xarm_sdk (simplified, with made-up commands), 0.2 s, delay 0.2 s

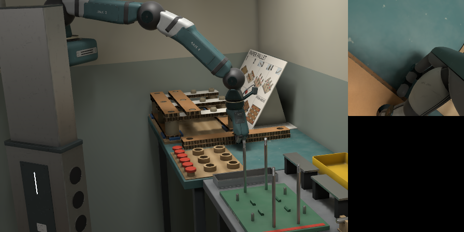R 260 -589 1, 46 38 -80, -61 -52 -60, 21, tips 21 2 125, 20 36 110, 5 40 64. Base. Camera -1341 -1272 563, 83 49 -25, 49 -87 -6
arm.set_servo_cartesian([260.5, -589.2, 1.1, -143.3, -0.7, -49.9])
arm.set_gripper_position(185)
arm.move_thumb(20.9, 2.3, 125.0)
arm.move_index(19.9, 36.4, 110.0)
arm.move_middle(5.4, 40.1, 64.0)
base.move(0.0, 0.0, 0.0)

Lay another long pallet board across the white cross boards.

arm.set_gripper_position(0)
arm.move_thumb(18.3, 17.8, 126.3)
arm.move_index(19.9, 36.3, 110.0)
arm.move_middle(5.4, 39.9, 64.0)
